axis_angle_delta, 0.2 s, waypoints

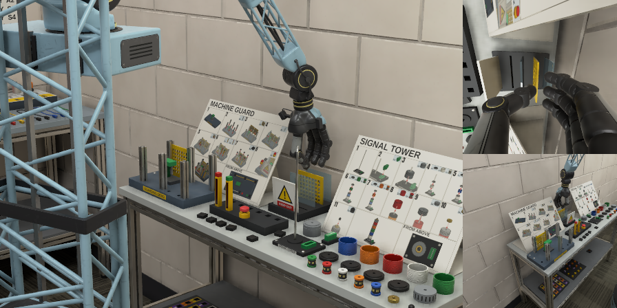R 863 -201 157, 19 -7 -98, 92 -35 20, 12, tips 0 -19 176, 30 16 178, 0 17 178, -30 17 178. Camera -1179 -1018 802, 85 45 -28, 47 -88 0

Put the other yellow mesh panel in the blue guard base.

position: 0.1 0.0 -0.8; rotation: 0.03 0.07 -1.00 0.5; gripper: 1.2; thumb: 0.0 0.0 0.0; index: 0.0 0.0 0.0; middle: 0.0 -0.1 0.0; ring: 0.0 0.0 0.0
